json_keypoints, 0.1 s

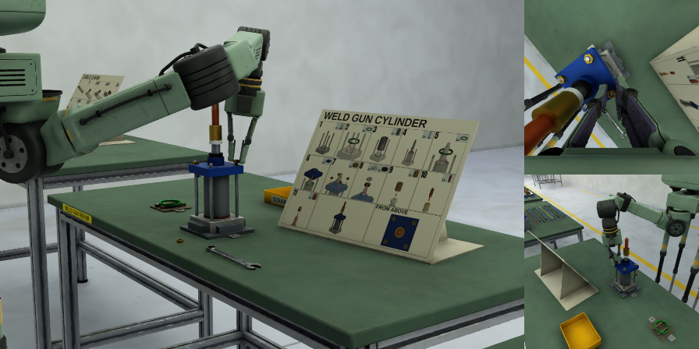R 704 36 176, -10 11 -99, 83 -54 -14, 13. Base. Camera -196 -1355 408, 56 81 -17, 82 -57 0
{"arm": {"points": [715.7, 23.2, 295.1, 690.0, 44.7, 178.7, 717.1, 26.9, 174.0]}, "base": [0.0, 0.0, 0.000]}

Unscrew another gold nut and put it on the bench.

{"arm": {"points": [714.3, 23.3, 296.6, 688.2, 39.7, 179.7, 715.9, 31.6, 176.0]}, "base": [0.0, -0.1, 0.000]}
